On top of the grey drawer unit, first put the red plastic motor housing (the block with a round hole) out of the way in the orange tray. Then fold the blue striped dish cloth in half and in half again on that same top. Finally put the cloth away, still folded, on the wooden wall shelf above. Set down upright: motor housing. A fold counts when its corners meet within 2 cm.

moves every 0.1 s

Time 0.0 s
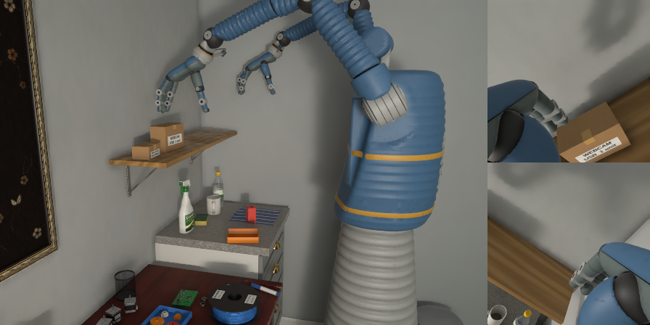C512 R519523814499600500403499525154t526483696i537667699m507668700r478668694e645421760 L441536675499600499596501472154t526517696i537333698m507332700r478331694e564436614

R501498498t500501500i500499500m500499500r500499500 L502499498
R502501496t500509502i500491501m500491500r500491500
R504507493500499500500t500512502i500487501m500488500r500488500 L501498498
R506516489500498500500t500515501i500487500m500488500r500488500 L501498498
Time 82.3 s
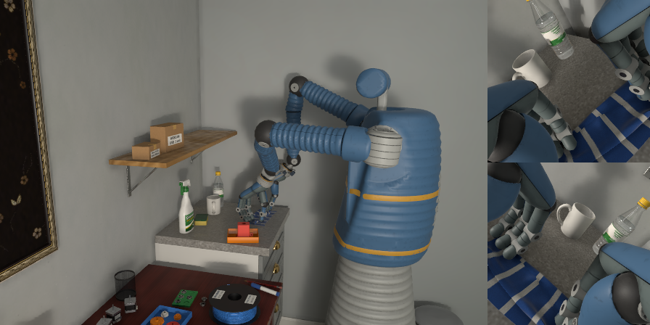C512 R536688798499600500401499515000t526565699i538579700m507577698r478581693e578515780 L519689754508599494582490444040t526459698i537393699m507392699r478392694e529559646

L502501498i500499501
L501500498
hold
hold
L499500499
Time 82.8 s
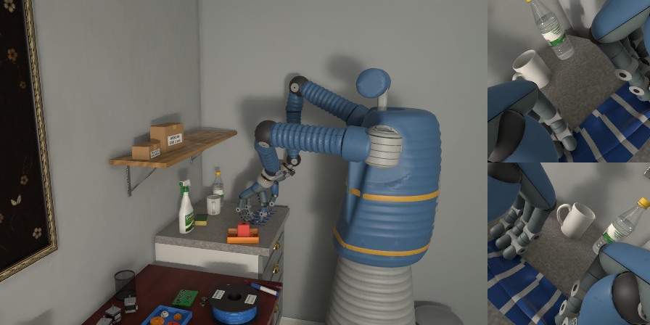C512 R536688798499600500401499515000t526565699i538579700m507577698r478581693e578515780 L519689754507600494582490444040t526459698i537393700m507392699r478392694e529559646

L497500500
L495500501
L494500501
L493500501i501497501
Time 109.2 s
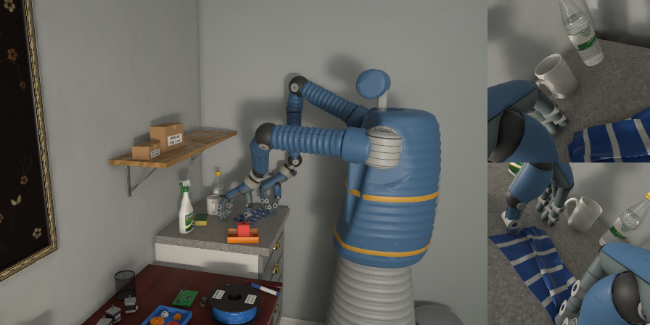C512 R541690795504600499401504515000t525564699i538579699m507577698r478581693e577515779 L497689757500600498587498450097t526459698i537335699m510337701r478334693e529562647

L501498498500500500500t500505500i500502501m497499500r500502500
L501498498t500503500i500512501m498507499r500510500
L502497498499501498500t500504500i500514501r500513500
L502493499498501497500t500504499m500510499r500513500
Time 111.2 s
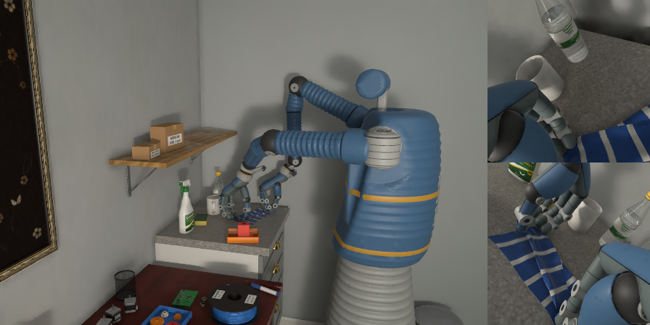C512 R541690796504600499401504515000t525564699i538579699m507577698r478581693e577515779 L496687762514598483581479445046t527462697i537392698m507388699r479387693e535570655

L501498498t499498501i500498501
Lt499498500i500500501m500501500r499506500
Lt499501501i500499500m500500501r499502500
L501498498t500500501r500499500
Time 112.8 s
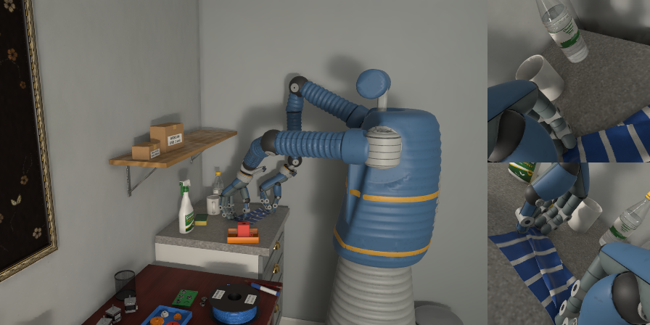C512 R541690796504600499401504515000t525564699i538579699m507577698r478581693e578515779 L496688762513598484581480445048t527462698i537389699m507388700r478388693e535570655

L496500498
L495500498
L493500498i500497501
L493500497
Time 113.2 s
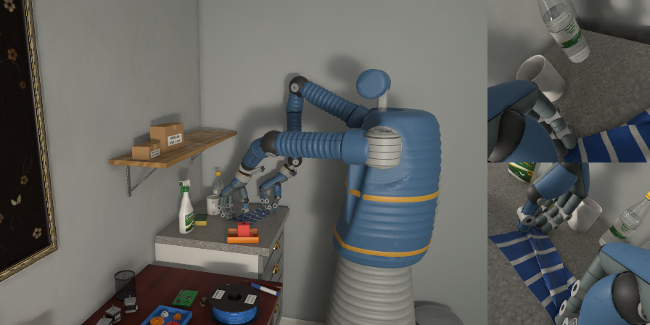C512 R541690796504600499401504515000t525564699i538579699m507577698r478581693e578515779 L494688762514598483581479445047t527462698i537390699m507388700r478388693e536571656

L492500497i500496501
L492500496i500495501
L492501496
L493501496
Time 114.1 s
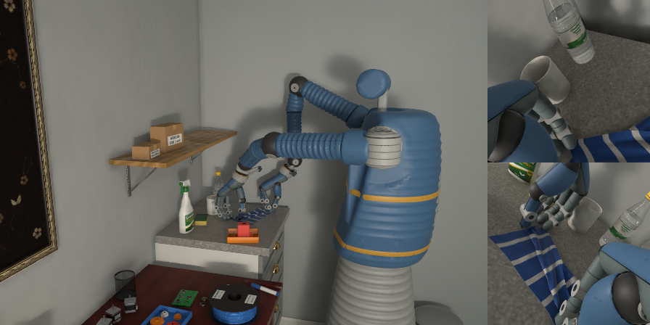C512 R541690795504600499401504515000t525565698i538579699m507577698r478581693e577515779 L491688762514598484581480445047t527462698i537391700m507388700r478388693e536573656

R501498499 Li500491501
R502495498
R503491497 Li500490501
R503485495 Li500491502
R502482493
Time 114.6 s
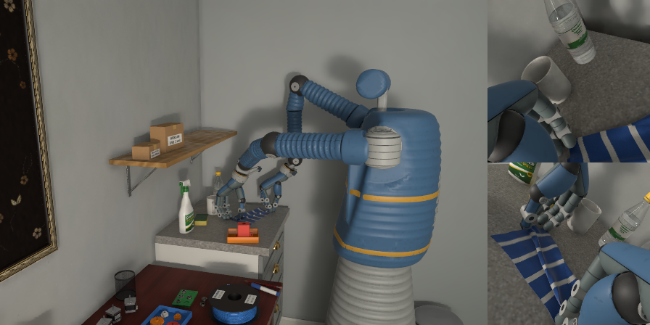C512 R541688795504600499401504515000t525565698i538579699m507577698r478581693e578513778 L490688762513598484581480445048t527462698i537388700m507388700r478388693e536572656

R499485490
R495491487
R490497481 L501502496
R486498476t501501499i499505500m500507501r500504500
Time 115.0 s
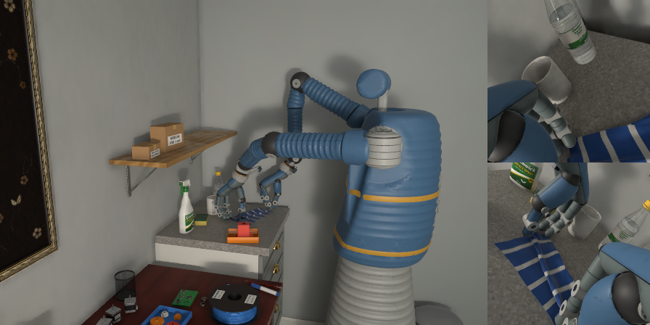C512 R541684792504600499401504515000t525565698i538579699m507577698r478581693e578510775 L490688762513598484581480445049t527462698i537387700m507388700r478388693e536572656

R483497471
R482497469 Li500494500
R482497469t503519494i499490496m500497499
R482498471t504527490i499484494m500493497
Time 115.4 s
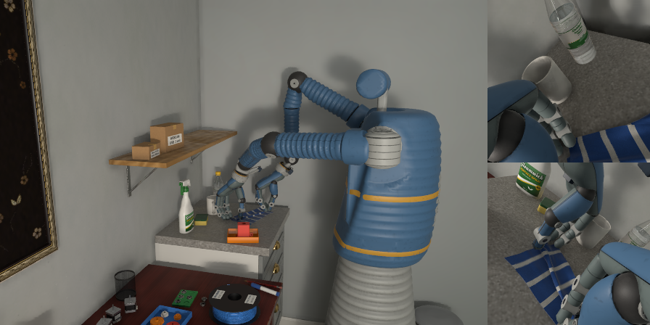C512 R534684782504600499401504515000t525567697i537584700m507583699r478584693e573509765 L490688762513598484581480445049t527462698i537386700m507388700r478388693e536572656

R482499475t504525491i499485494m500494497 Li500496501
R483501479t503514495i499490496m500497498
R485507484t503512496i499491497m500498499
R486511488t503513496 L502502497i500497501
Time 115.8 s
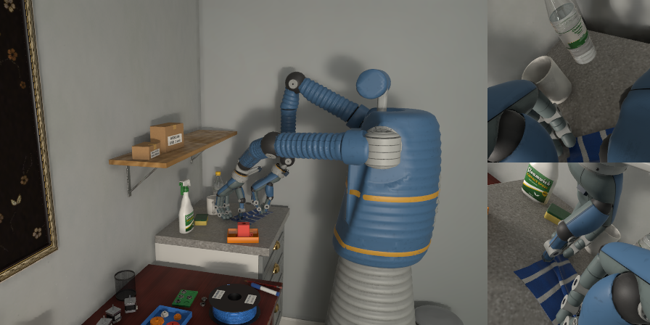C512 R528685775505600499401505515000t525569697i537585700m507582699r478585693e570510758 L490688762513598484581480445049t527462698i537386700m507388700r478388693e536572656

R490512492i499490496
R493509495t503510497i499492497m501498499 Li500497501
R497504497t502508497i499493497m501499499 Li500497501
hold
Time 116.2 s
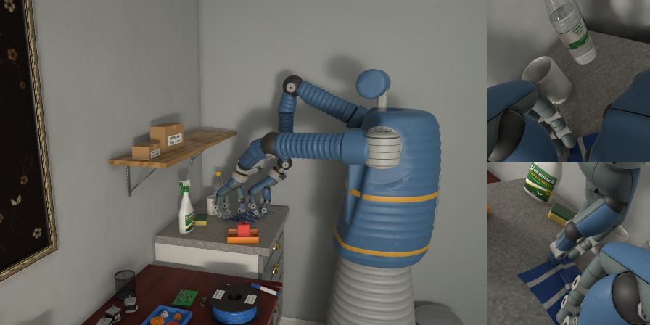C512 R525689773505600499401505515000t525568697i537585700m507583699r478585693e567514756 L490688762513598484581480445048t527462698i537388700m507388700r478388693e536572656

Rt504525491i499480494m500490497r500496500
hold
Li500497500
hold
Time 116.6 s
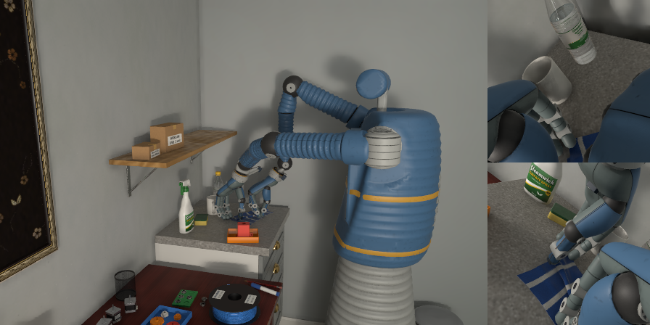C512 R525689773504600499401504515000t525568698i538582701m506580699r478581693e567515756 L490688762513598484581480445048t527462698i537387700m507388700r478388693e536572656

hold
hold
R501499498t502498500i499501499m501504500r500504500 Li500498501
R501500498 L502501496
Rt504526490i498483493m501492496r500499500 L502500496
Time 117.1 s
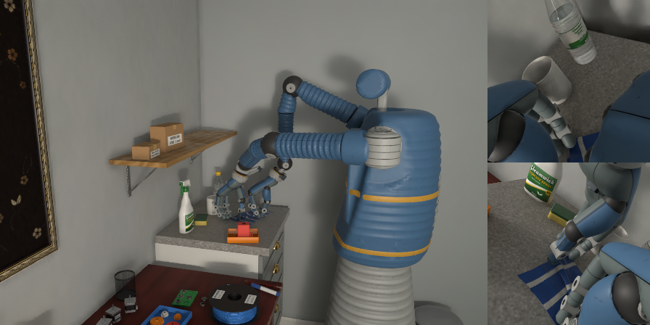C512 R525689773504600499401504515000t525566698i538584700m507583699r478584693e567515756 L490688762513598484581480445048t527462698i537388700m507388700r478388693e536572656

R501501499t504527490i498481493
R501501499
Li500499500
Rm501493497
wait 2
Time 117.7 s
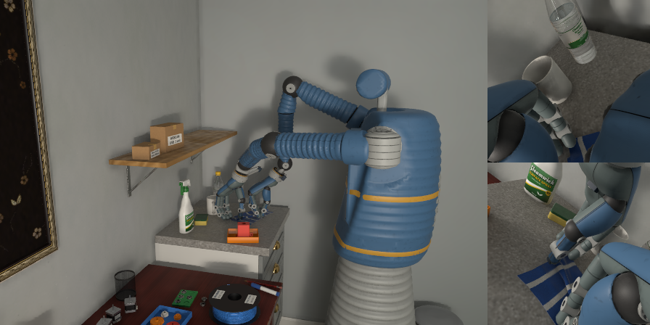C512 R524690773504600499401504515000t524568697i537583700m507580699r478581693e567515757 L490688761513598484581480445048t527462698i537388700m507388700r478388693e536572656

Li500499500
hold
hold
hold
Li500500501
hold
hold
hold
hold
Li500499499
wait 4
Li500499501
hold
hold
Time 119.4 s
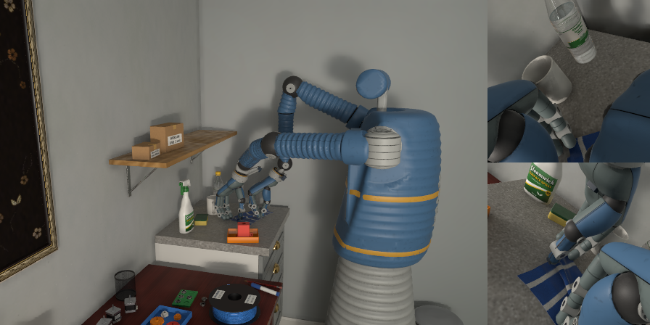C512 R524690773504600499401504515000t524568697i537583700m507580699r478581693e567515757 L490688761513598484581480445048t527462698i537388699m507388700r478388693e536572656

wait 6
R502500499500500500500
R502500499499500500500
R502500500497500500500
R502501500497500501500
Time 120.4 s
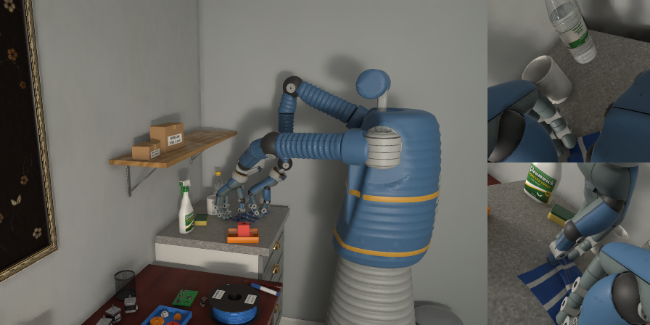C512 R524690773504600497401504515000t524568697i537583700m507580699r478580693e568515759 L490688761513598484581480445048t527462698i537389700m507388700r478388693e536572656

R502501500497500501500
hold
R501500498499500500500 Li500498500
R501500498
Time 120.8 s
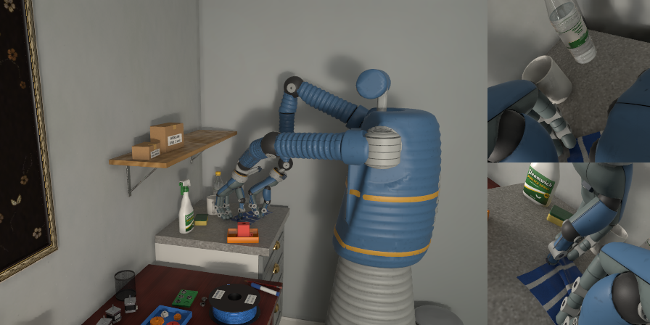C512 R525690773502600495401503515000t524568697i537583700m507580699r478580693e569515763 L490688761513598484581480445048t527462698i537388700m507388700r478388693e536572656

hold
hold
Li500498501
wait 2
R502500498
R503500498
R505500498 L501500497
R507500498
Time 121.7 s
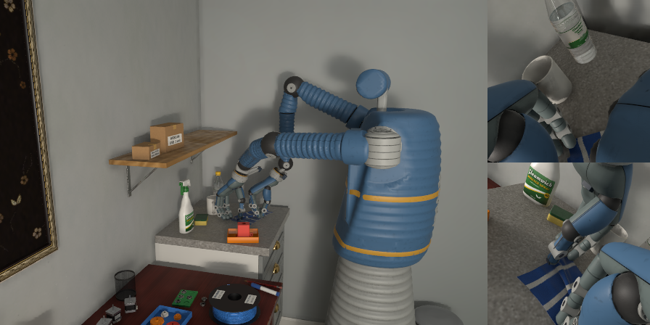C512 R525690773502600495401503515000t524568697i537583700m507580699r478580693e569515763 L490688761513598484581480445048t527462698i537389700m507388700r478388693e536572656

R509500498 L500500497
R510500498 L499500497
R510500497 L499500496
R510500497 L499500496
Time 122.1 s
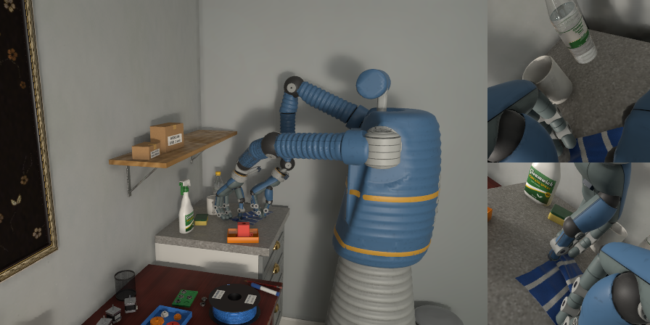C512 R527690773502600495401503515000t524568697i537583700m507580699r478580693e569515763 L489688761513598484581480445048t527462698i537389700m507388700r478388693e536573656

R510500497 L499500496
R511500497 L498500496500500500500i500497500
R511500497
R511500498 L499500496i500496500
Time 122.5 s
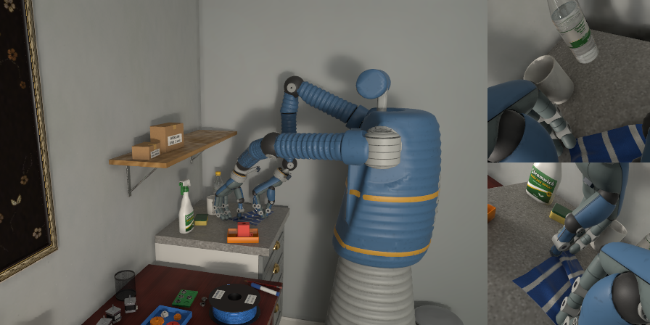C512 R530690772502600495401503515000t524568697i537583700m507580699r478580693e569515763 L488688761513598484581480445048t527462698i537389699m507388700r478388693e536573656

R511500498 L499500496
R511500498 L499500496
R512500497 L499500497
R511500497 L499500497i500497501
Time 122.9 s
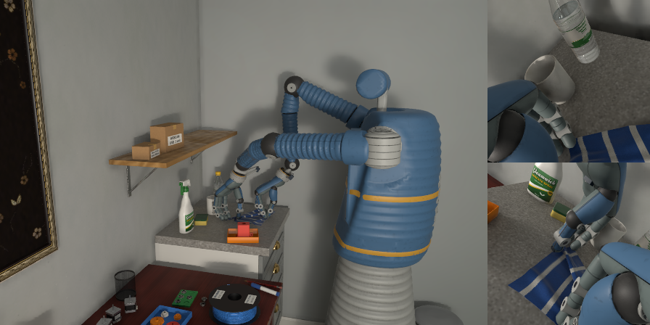C512 R534690772502600495401503515000t524568697i537583700m507580699r478580693e570515764 L488688761513598484581480445048t527462698i537388699m507388700r478388693e536573656

R511500498 L499500496
R510500498 L499500496
R509500498 L499500496
R507500497 L499500496
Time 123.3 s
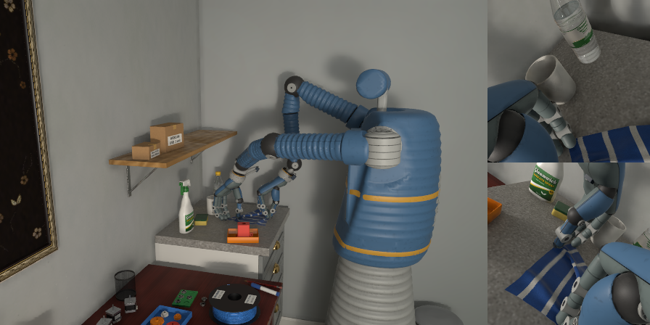C512 R537690772502600495401503515000t524568697i537583700m507580699r478580693e570515764 L487688761513598484581480445048t527462698i537388699m507388700r478388693e536573656

R505500498 Li500497501
L500500497
hold
Li500496501
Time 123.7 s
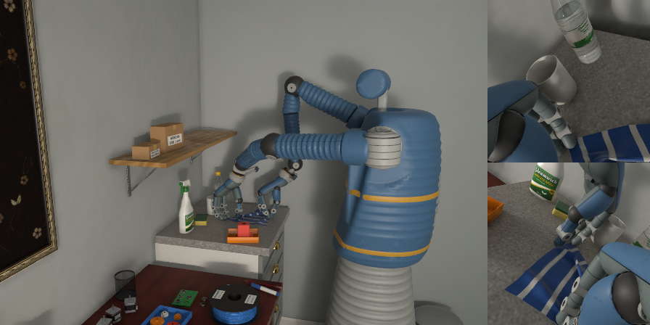C512 R538690771502600495401503515000t524568697i537583700m507580699r478580693e570515764 L487688761513598484581480445048t527462698i537389700m507388700r478388693e536574656

hold
hold
hold
hold
Li500495501
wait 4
Li501494501
hold
hold
hold
Li500495501
hold
hold
hold
Li499494501
hold
hold
Li500495501
hold
hold
R503500499 L501500496
R504500499
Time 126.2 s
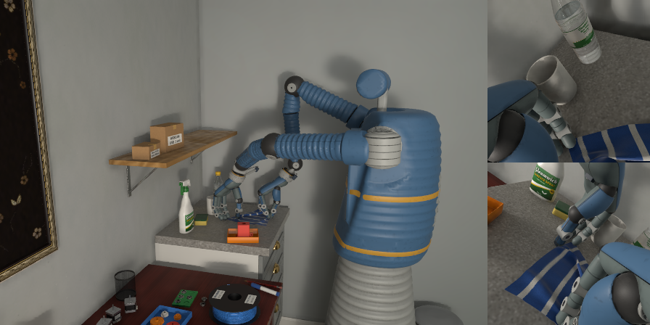C512 R538690772503600495401503515000t524568697i537583700m507580699r478580693e570515764 L487688761513598484581480445048t527462698i537388700m507388700r478388693e536574656

R506500500 L500500496i501495501
R508500500 L500499496
R509500501
R510500501 L500500495i500496500
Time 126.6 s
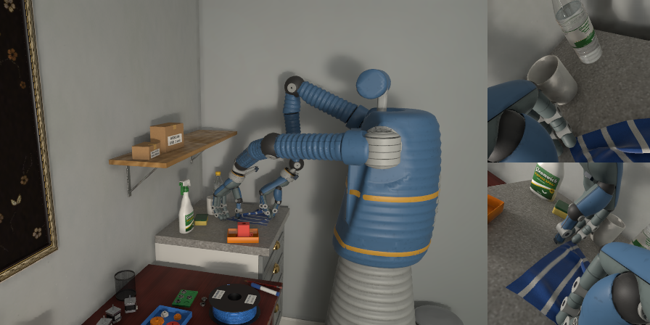C512 R540690772502600495401503515000t524568697i537583700m507580699r478580693e570515765 L486688760513598484581480445049t527462698i537387700m507388700r478388693e536573656

R510500501
R511500501 L500499495
R509500501 L500499496i500498501
R507500501 L500499496
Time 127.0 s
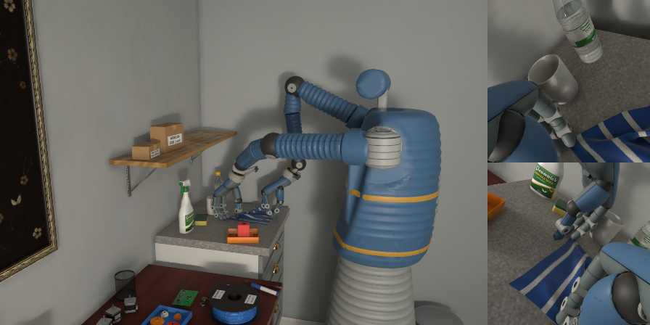C512 R542690773502600495401503515000t524568697i537583700m507580699r478580693e571515767 L486688760513598484581480445049t527462698i537386700m507388700r478388693e535573655

R505500500
Li499499500
hold
Li499500500
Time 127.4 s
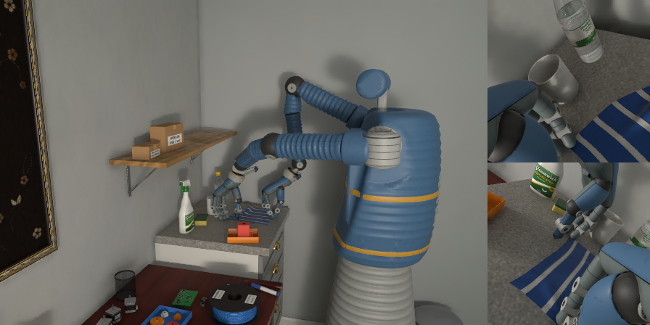C512 R543690773502600495401503515000t524568697i537583700m507580699r478580693e571515767 L486688760513598484581480445049t527462698i537387700m507388700r478388693e535573655

hold
hold
hold
Li501500500
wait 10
Li499500500
hold
hold
hold
hold
Li501500500
hold
hold
hold
Li500499501
hold
hold
Li500498500
hold
hold
hold
hold
hold
hold
hold
Li499498500
hold
hold
hold
hold
Li501498501
R502499498 L501498497
R502494498 L501495497
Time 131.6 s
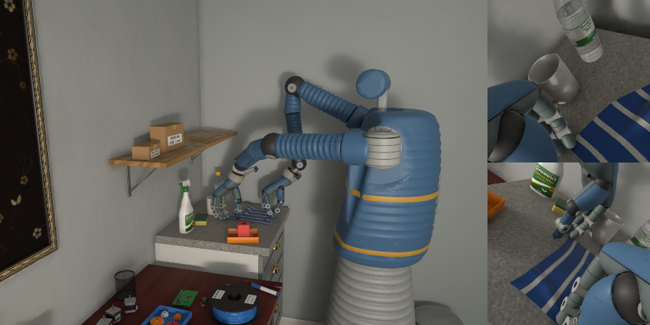C512 R543690773502600495401503515000t524568697i537583700m507580699r478580693e571515767 L486688760513598484581480445048t527462698i537388700m507388700r478388693e535573655

R501488499 L502490498
R501481501501501500500 L503484498501500501500i500498500
R500479501 L503482498i500500499
R501485500 Li500501499
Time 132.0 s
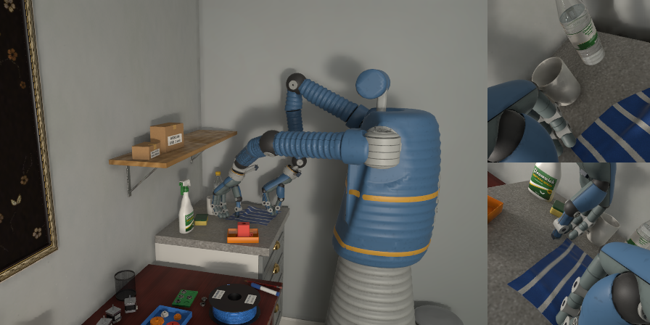C512 R543685774503600495401503516000t524568697i537583700m507580699r478580693e573510766 L486685760513598484581481445049t527462698i537387700m507388700r478388693e534569654

L502492498i500501500
R501498499500500500500t502498500i500501499m500504500r500504500 Li500501500
hold
hold
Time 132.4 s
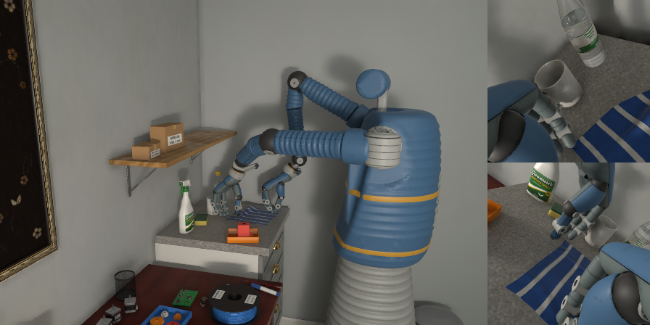C512 R543684774502600496401503516000t525567697i537585700m507583699r478583693e574509766 L486683760513598485581481445048t527462698i537388700m507388700r478388693e534569654

Rt504521493i499487495m501495498
Rt505526491i499484494m501493497
R501496500t504521492i499487495m500496497r500502501 L502496497t500507500i500493500m500493499r500493500
R499491504501501501500t503500498i500503499m500506499r499513501 L503492497501500501500
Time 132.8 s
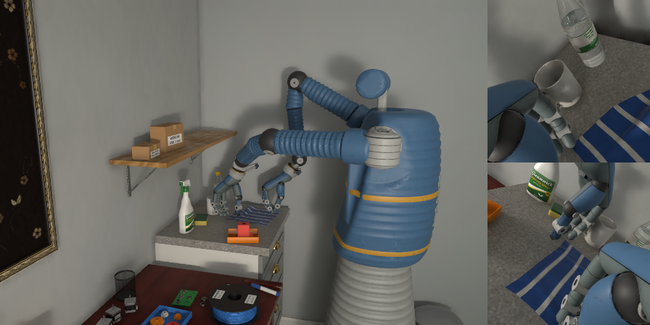C512 R543683774502600496401503516000t525570697i537585700m507583699r478585694e574509766 L486683760513598485581481445051t526464698i537386700m507386700r478386693e534568654

R497487510501501502500t502475501i500526502m500525501r499525501e503494507 L506487497502500502500
R495485516501501502500t503467502i500530500m500529502r500531500e505493511 L511485498504499503500m500498500r500498500
R494487522501501501500t501469502i499519499m500519500r501520499e507494516 L516486498504499504500
R492490527501502501500t499482501i500512499m500514500r501511499e510497519 L522491497504499504500
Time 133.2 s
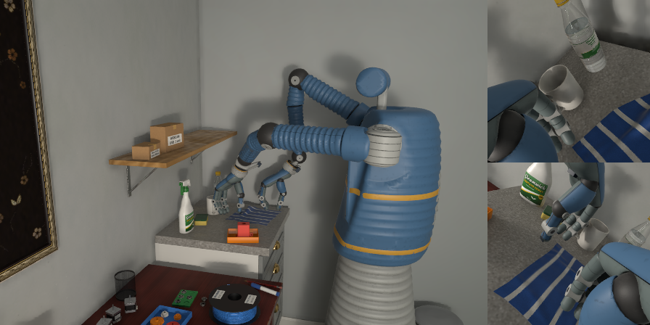C512 R541679779500600497401501517046t527539698i537612700m507611700r478616694e576505768 L488679760509599488582486445062t526469697i537381700m507381699r478380693e532561651

R490492531502502501500t499491500i500507500e512500521 L525493497504500504500
R487492533e512501522 L527493497504500504500
R486493534502501501500 L528493497504500503500
R485494533502502501500 L529495498503500503500
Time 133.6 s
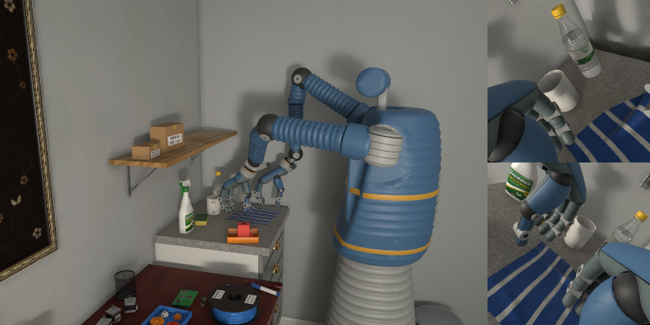C512 R537678790500600498402501518062t526531698i537619700m507618700r478620694e581504774 L497678760503600494583494444062t526469698i537381700m507381699r478380693e531552649

R484496531 L527498499503500503500
R482498527502502502500 L525502500502500502500
R482501523 L523504500502499501500e503507505
R482503518 L521505499501500501500e500514503
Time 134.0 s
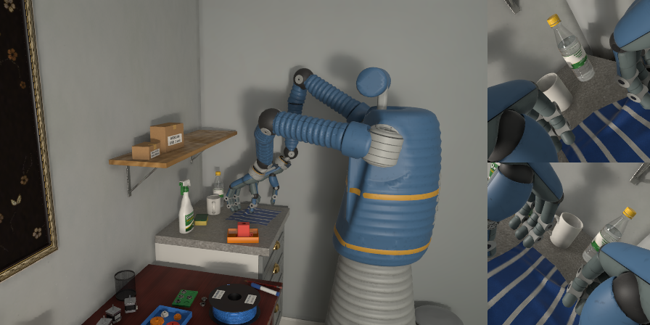C512 R531678800499600499402500520062t526531698i537619700m507619700r478620694e583505780 L505678760499600499583500445062t526469698i537381700m507381699r478380693e533548650

R484504514502501501500 L518505499e498518501
R487503510 L514504499500500500500e497519500
R491502506502501502500 L509503499500500500500e497519500
L505502498
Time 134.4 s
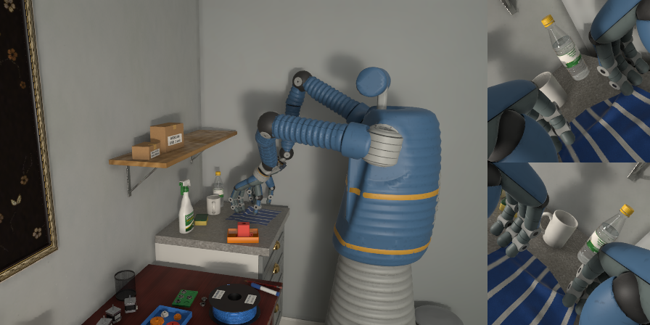C512 R526679805499600500402499521062t526531698i537619700m507619700r478620694e582508782 L509680761498600499583501445062t526469698i537381700m507381699r478380693e532551650

R499499500
hold
R501498499
hold
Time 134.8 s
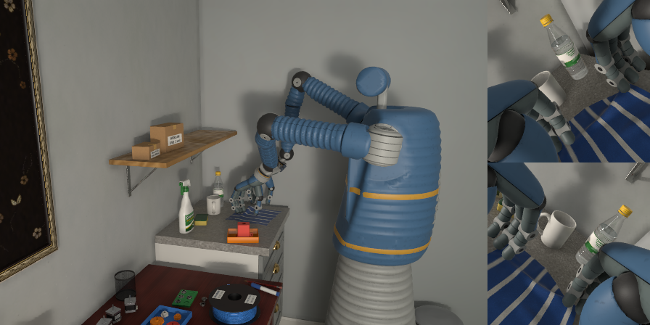C512 R526680805498600500402498521062t526531698i537619700m507619700r478620694e581509781 L510681761498600499583501445062t526469698i537381700m507381699r478380693e531553649

R501500499 L500499499
R501502499 L500501499
R501506499 L500505500501500500500
R501510499 L500509500
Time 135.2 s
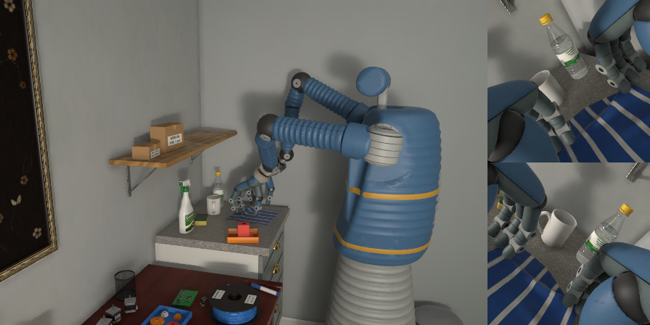C512 R526681806498600500402498521062t526531698i537619700m507619700r478620694e581510782 L510681761498600499583501445062t526469698i537381700m507381699r478380693e531553649

R501514499 L500513500
R500516498500500500500 L500515500
R500515498 L500514500
R501512498 L500511500
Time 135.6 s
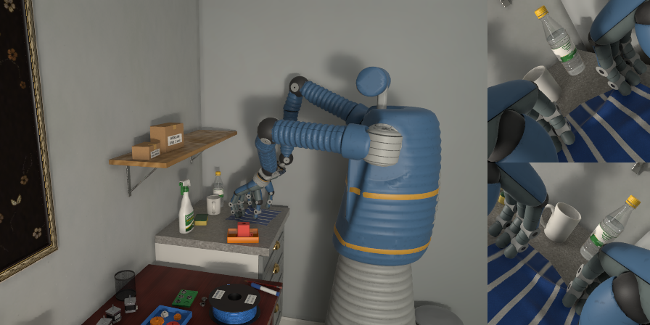C512 R525687806498600500402498521062t526531698i537619700m507619700r478620694e578515782 L509687761499600500583501445062t526469698i537381700m507381699r478380693e532557651

R501507499 L500507499
hold
L501500498
hold
hold
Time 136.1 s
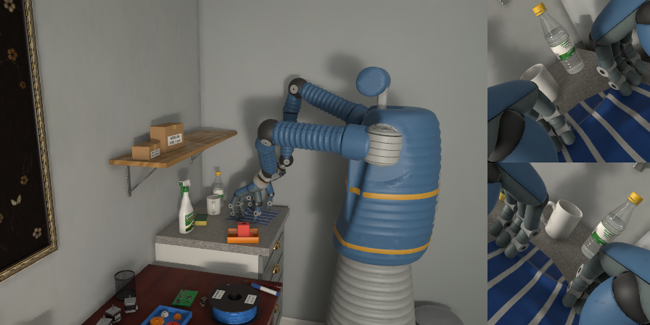C512 R526689806498600500402498521062t526531698i537619700m507619700r478620694e577517783 L509689762498600500583502445062t526469698i537381700m507381699r478380693e532559651

hold
R501499498 L501499498
R501500498 L501501498
R501502498 L501502498
R501502498 L501502499
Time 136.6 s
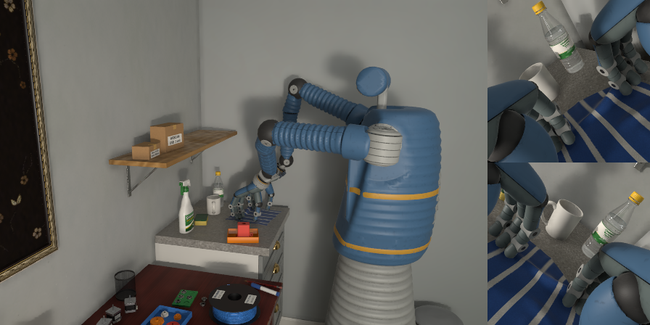C512 R526690806498600500402498521062t526531698i537619700m507619700r478620694e577518783 L509690761498600500583501445062t526469698i537381700m507381699r478380693e532559651

R501502499 L501502499
R501502499 L501502499
Rm500501500 L501503498
hold
